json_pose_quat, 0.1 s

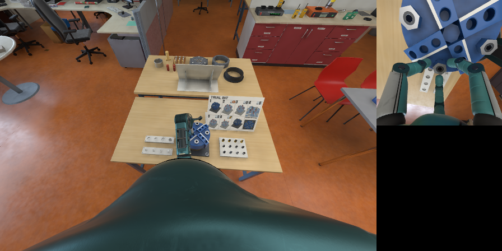R 526 -35 200, 0 -1 -100, -93 36 0, 39, tips 0 -28 153, 24 14 152, -24 14 153. Camera 98 -6 961, 53 -5 -85, -9 -100 0
{"arm": {"position": [0.526, -0.035, 0.200], "rotation": [0.002, 0.565, -0.825, 0.003], "gripper": 0.039, "thumb": [0.000, -0.028, 0.153], "index": [0.024, 0.014, 0.152], "middle": [-0.024, 0.014, 0.153]}}

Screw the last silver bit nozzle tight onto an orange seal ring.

{"arm": {"position": [0.525, -0.034, 0.197], "rotation": [-0.001, 0.578, -0.816, -0.001], "middle": [-0.025, 0.014, 0.153]}}
